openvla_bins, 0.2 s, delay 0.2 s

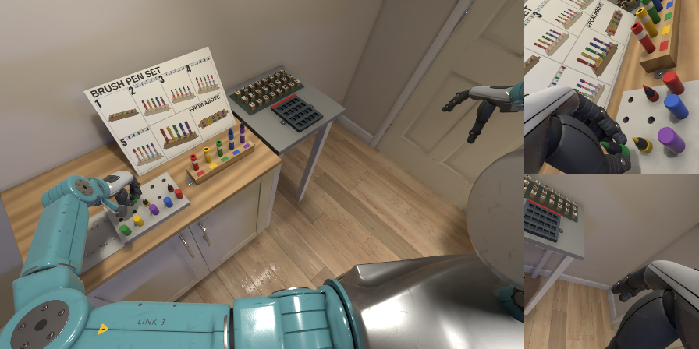R 531 -140 667, -6 56 83, -10 -83 55, 96, tips 15 -12 123, 21 106 124, 4 106 125. L -377 70 722, -6 56 82, -8 82 -57, 10, tips 15 -34 124, 24 -58 126, 7 -60 125. Base. Camera 742, 6 -56 -82

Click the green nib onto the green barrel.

128 128 128 128 128 128 255 128 128 128 128 128 128 128 128 128 154 103 135 128 128 128 0 128 128 128 128 128 128 128 128 128 128 128 128
